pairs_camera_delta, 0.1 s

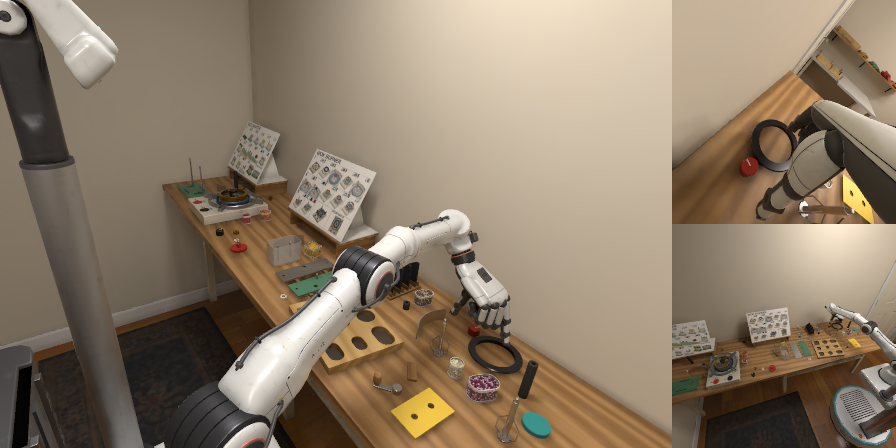R 408 285 1062, -5 91 41, 65 34 -68, 98, tips 21 -16 175, 21 145 177, 9 62 106, -14 57 94, -30 55 84. Base. Camera 748, 5 -91 -41

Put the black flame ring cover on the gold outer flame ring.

position x=-3 y=+10 z=+3 grip=-14 thumb thumb_x=+0 thumb_y=+12 thumb_z=+2 index index_x=+0 index_y=-8 index_z=+1 middle middle_x=+0 middle_y=+0 middle_z=+0 ring ring_x=+0 ring_y=+0 ring_z=+0 little little_x=+0 little_y=+0 little_z=+0 | base forward=+0 left=+0 turn_left=+0.0
